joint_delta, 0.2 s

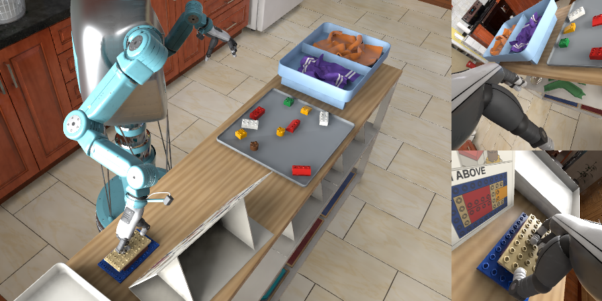R joints -44 3 71 113 16 -88 89, -90 -601 807, 10 -1 -100, -82 -56 -8, 31, tips 15 15 107, 17 76 104, 6 45 63. L joints 22 -6 -35 131 -19 -115 24, 405 68 949, 0 0 -100, -100 0 0, 96, tips 15 12 123, 21 -106 124, 4 -106 125. Torso joints 310. Base. Camera -106 -1355 1915, 26 66 -71, 94 -33 3

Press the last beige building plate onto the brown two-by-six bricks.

R512498499453530534485485t501507499i500497503m500500500 L504495491498492494502500 T499 B500500500
